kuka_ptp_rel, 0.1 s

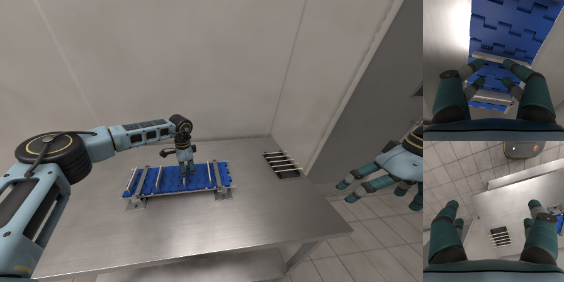R joints 111 76 -86 109 -76 111 127, 403 -350 278, 0 0 -100, 0 100 0, 112, tips 19 -66 131, 19 66 131, -19 66 131, -19 -66 131. L joints 99 33 -105 75 -80 82 69, 564 185 120, 0 0 -100, 88 47 0, 30, tips 19 23 131, 19 -23 131, -19 -23 131, -19 24 131. Torso joints 757. Base. Camera 142 12 575, 82 12 -56, 14 -99 0

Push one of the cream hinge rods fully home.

L: PTP_REL {A1 -0.32, A2 -0.08, A3 0.63, A4 0.32, A5 -0.40, A6 0.36, A7 -9.75}
L: GRIP(29.9)
